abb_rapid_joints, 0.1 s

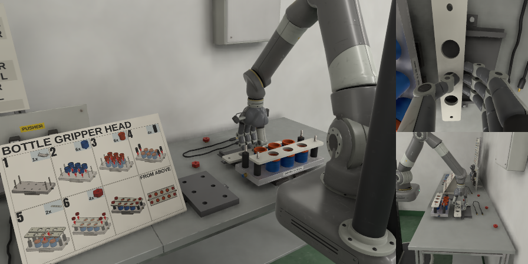R joints 30 26 19 115 -24 45 -11, 540 -116 41, 4 0 -100, 100 -7 4, 4, tips 0 -17 175, 30 10 178, 0 10 177, -30 11 178. Torso joints 749. Base. Camera -268 625 524, 80 -48 -36, -53 -85 -4
MoveAbsJ [30.1,25.7,19.0,115.0,-24.0,44.9,-11.1], vmax, fine, tool0;
g_MoveTo 3.7;
Set_thumb [0.0,-16.8,174.9];
Set_index [30.3,10.1,177.6];
Set_middle [0.0,10.3,177.4];
Set_ring [-30.3,10.5,177.7];
Set_torso [749.4];
Set_base [0.0,0.0,0.0];

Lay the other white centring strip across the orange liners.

MoveAbsJ [30.2,25.1,19.2,114.9,-23.9,45.9,-11.6], vmax, fine, tool0;
g_MoveTo 0.4;
Set_thumb [0.0,-0.4,167.9];
Set_index [30.3,1.2,173.9];
Set_middle [0.0,1.2,173.6];
Set_ring [-30.3,2.2,173.6];
